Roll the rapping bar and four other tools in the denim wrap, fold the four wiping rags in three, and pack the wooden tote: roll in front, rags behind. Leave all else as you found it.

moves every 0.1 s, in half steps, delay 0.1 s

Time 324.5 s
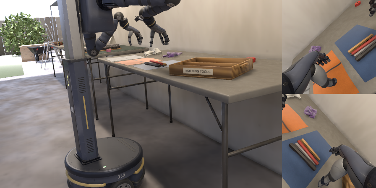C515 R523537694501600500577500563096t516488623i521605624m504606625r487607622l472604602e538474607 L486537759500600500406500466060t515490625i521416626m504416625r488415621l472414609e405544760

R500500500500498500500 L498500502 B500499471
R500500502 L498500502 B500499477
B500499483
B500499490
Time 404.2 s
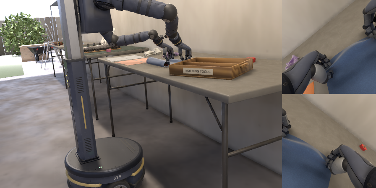C515 R566570715497600506592501539000t516545622i521556625m504555624r488552621l472554609e535493627 L545572757504600495408501461015t516464621i521435624m504432623r488432622l472430609e444530775

L492510499t500499500i500502500m500502501r500503500l500503500
L492510499t500498500i500502500m500502501r500503500l500503500
Lt500496499i500504499m500503500
L494510498r500502500l500502500
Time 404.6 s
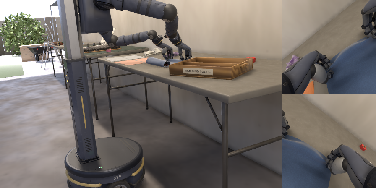C515 R566570715497600506592501539000t516545622i521556625m504555624r488552621l472554609e535493627 L544572757505600495408502461013t516464622i521437624m505435624r488437622l472435609e442531775

L494510498t500499500i500501500r500502500l500502500
L494510500t500503501i500499501m500500501
Lt500505502i500498501m499499502
Lt499506502i500498501r500501500l500501500
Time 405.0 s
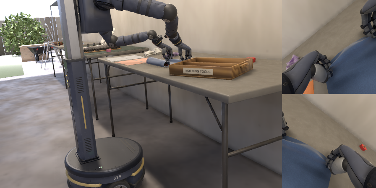C515 R566570715497600506592501539000t516545622i521556625m504555624r488552621l472554609e535493627 L544572757505600495408502461009t516462622i521439624m505437623r488439622l472437609e442531775

hold
Lr500501500l500501500
Lt500505501r500501500l500501500
Lt500501500i500501500m500500501
L496510502t500498500i500502500m500501501
Lt501493498i500504499m500502500
Lt501490497i500505498m500503500
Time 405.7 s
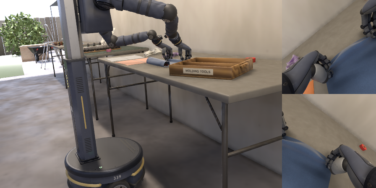C515 R566570715497600506592501539000t516545622i521556625m504555624r488552621l472554609e535493627 L543572756504600495408502461009t516464622i520440624m504439624r488441622l472439609e442531775

L496508500t501490497i500505499r500501500l500501500
L494508500
Lm500501501r500502500l500502500
Lt500495498i500505498r500502500l500502500
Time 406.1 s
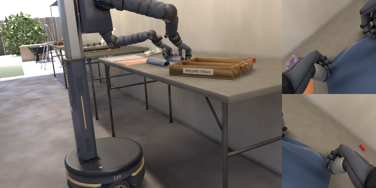C515 R566570715497600506592501539000t516545622i521556625m504555624r488552621l472554609e535493627 L543572756504600495408502461000t516457621i521442624m504441623r488442622l472440609e442531775

Lt500494498m500502500r500502500l500502500
L496508500
Li500505499
hold
Li500506499r500501500l500501500
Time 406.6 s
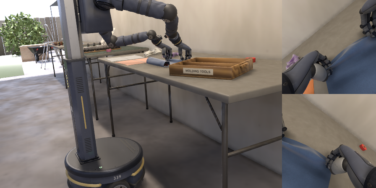C515 R566570715497600506592501539000t516545622i521556625m504555624r488552621l472554609e535493627 L543572756504600495408502461000t516457621i521442624m504443623r488444622l472442609e441531775

Lt500493498m500502500
Li500506498
Li499507498r500501500l500501500
Lt500492497m500502500r500501500
Ll500501500
L498510502m500502500r500501500l500501500
R500500500 Lt501491497m500502500
R500496500 L496508502i500508498
R500492500 L496504502r500501500l500501500
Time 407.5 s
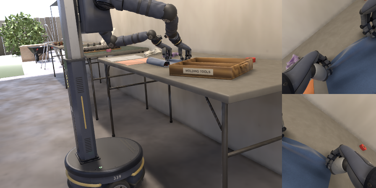C515 R566570715497600506592501539000t516545622i521556625m504555624r488552621l472554609e535493627 L543572756505600495408502461000t516457622i520443625m504444624r488446622l472444609e441531775

R498488500 L498496502m500503499
R498484500 L498490502t501490496i500509497r500501500l500501500
R498480498500500498500 L500484502r500501500l500501500
R496480498 L500482500500500502500
